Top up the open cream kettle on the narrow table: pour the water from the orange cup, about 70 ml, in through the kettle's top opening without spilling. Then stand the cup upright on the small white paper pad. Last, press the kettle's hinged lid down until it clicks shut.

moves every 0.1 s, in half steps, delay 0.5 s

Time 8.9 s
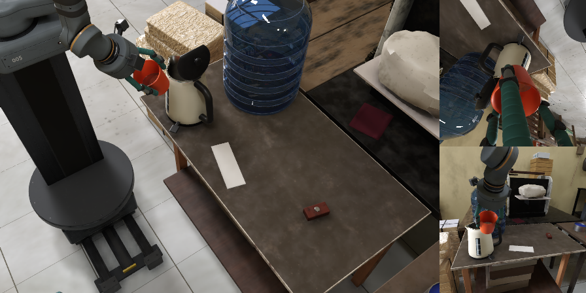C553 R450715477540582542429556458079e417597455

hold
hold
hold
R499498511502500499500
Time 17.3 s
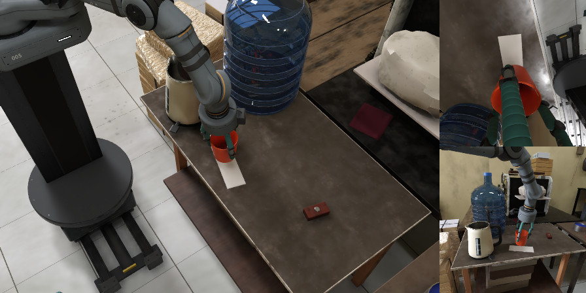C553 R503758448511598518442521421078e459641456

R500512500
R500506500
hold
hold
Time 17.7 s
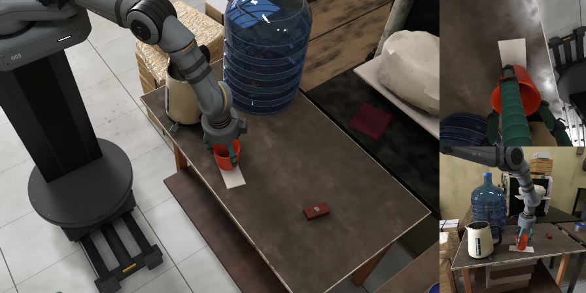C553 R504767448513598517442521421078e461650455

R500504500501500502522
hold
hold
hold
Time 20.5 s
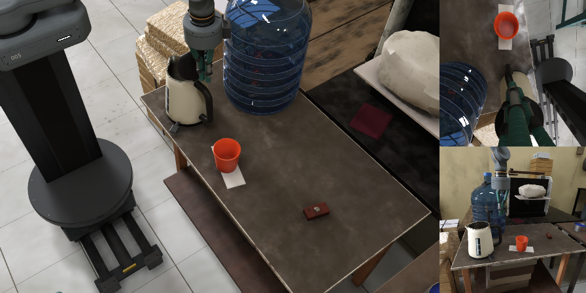C553 R488716480501600500455501411006e446603490

R494500508
R489500518
R483494526
R479490532
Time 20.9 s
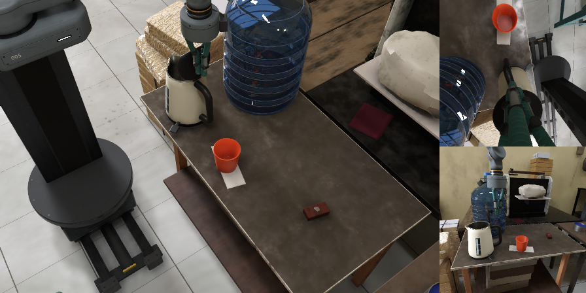C553 R486715483500600500455500410006e444601494

R470492543
R463498550
R461508555
R462518552
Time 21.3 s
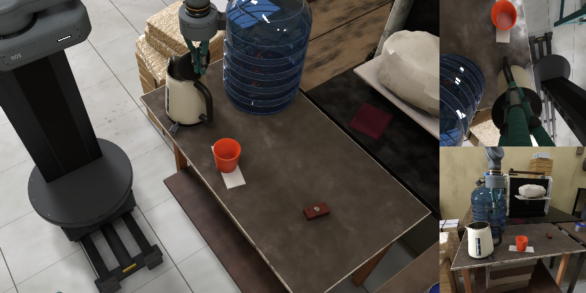C553 R484715486500600500456500410006e444600495

R467528546
R472530536
R481526525
R490518514
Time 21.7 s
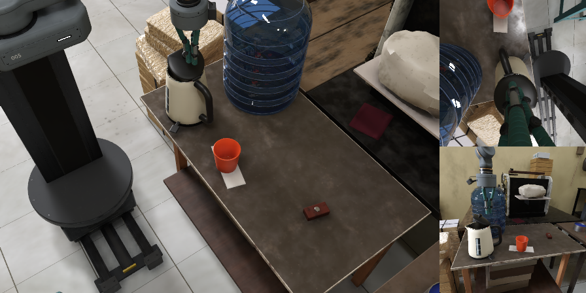C553 R476714497500600500456501410006e438596503

R493516511
R492516509
R496514506
R497510505
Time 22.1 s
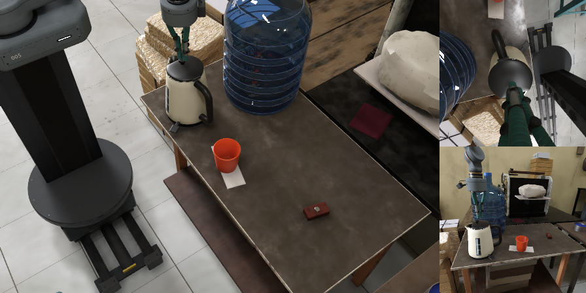C553 R471720504500600500456500410006e437597508

R499506503
hold
hold
R498494501499498503505
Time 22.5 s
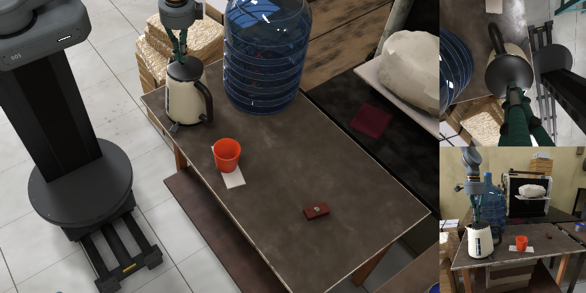C553 R469723507500600500455500410006e439599510

R498480501501498502530
R497454497500500500500
R486434490500500500540
R470424478500500500540
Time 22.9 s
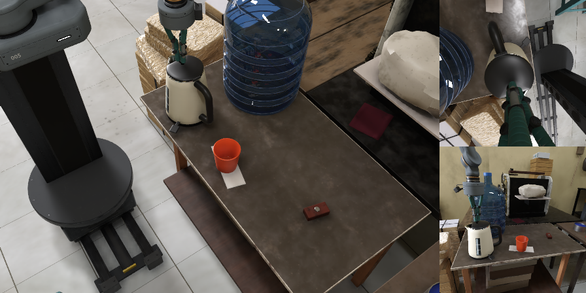C553 R469724507501600500455501410006e439599510

R456424468500500500540
R448436464501500502540
R450452468499500503540
R463470476499500503540
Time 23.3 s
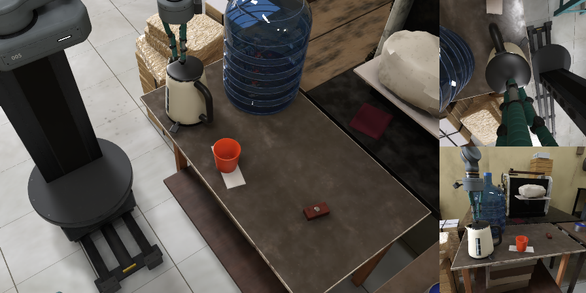C553 R468717507500600500456500410022e436596510

R476482485499502503540
R489492493501502502540
R495498497501500502540
R500500500501500502539
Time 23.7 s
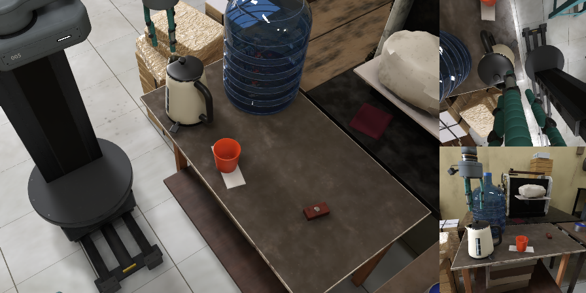C553 R457701499501600500456501410062e418584507

R500500500
R500500500
hold
hold
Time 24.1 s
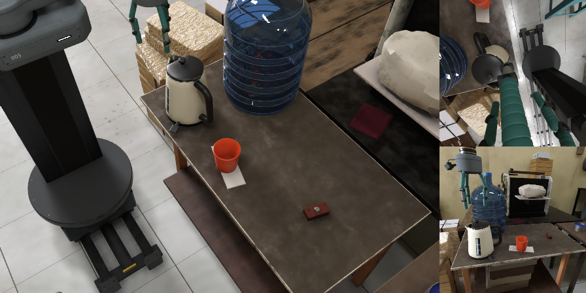C553 R454698497501600501456501410093e414582507

hold
hold
hold
hold
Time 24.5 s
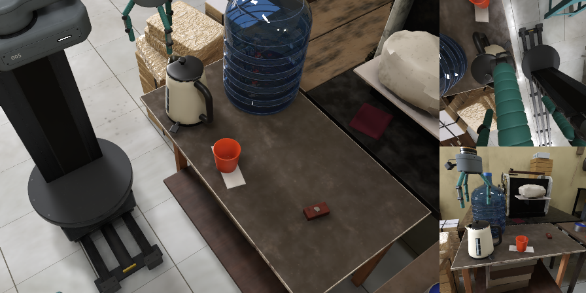C553 R454698497500600501456500410128e414582506

hold
hold
hold
hold
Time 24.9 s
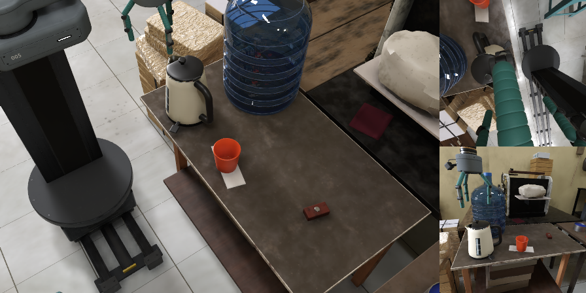C553 R454698497500600501456500410128e414582506

hold
hold
hold
hold
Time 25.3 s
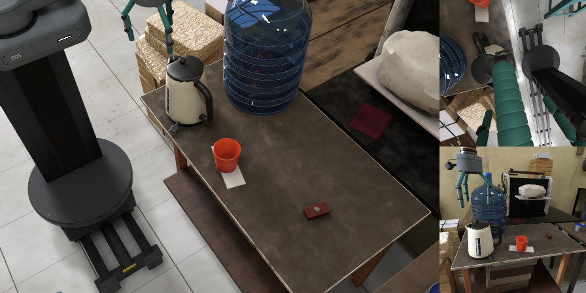C553 R454698497500600501456500410128e414582506

hold
hold
hold
hold
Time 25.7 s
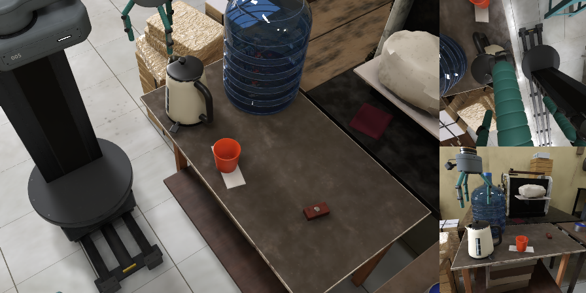C553 R454698497500600501456500410128e414582506

done
